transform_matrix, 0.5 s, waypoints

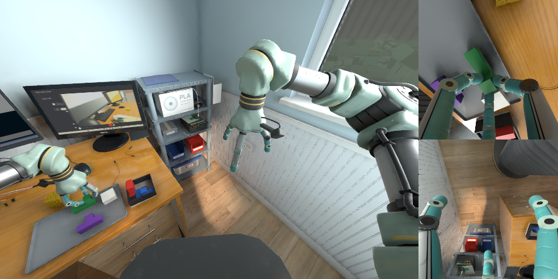R 433 -130 315, 0 0 -100, 0 100 0, 142, tips 0 -82 147, 71 41 147, -71 41 147. L 460 492 55, 0 0 -100, 83 56 0, 22, tips 0 17 145, 18 -9 146, -18 -8 146. Base. Camera 112 -4 612, 79 -5 -62, -7 -100 0
right matrix: -1.000 0.003 -0.003 0.433 0.003 1.000 0.000 -0.130 0.003 0.000 -1.000 0.315; gripper: 0.142; thumb: 0.000 -0.082 0.147; index: 0.071 0.041 0.147; middle: -0.071 0.041 0.147
left matrix: -0.555 0.832 -0.001 0.460 0.832 0.555 0.001 0.492 0.001 0.000 -1.000 0.055; gripper: 0.022; thumb: 0.000 0.017 0.145; index: 0.018 -0.009 0.146; middle: -0.018 -0.008 0.146
base: 0.000 0.000 0.000

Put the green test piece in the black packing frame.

right matrix: -1.000 0.003 -0.002 0.433 0.003 1.000 0.001 -0.130 0.002 0.001 -1.000 0.315
left matrix: -0.566 0.825 -0.001 0.461 0.825 0.566 0.001 0.489 0.001 0.000 -1.000 0.076; gripper: 0.007; thumb: 0.000 0.012 0.143; index: 0.007 -0.004 0.141; middle: -0.007 -0.004 0.141
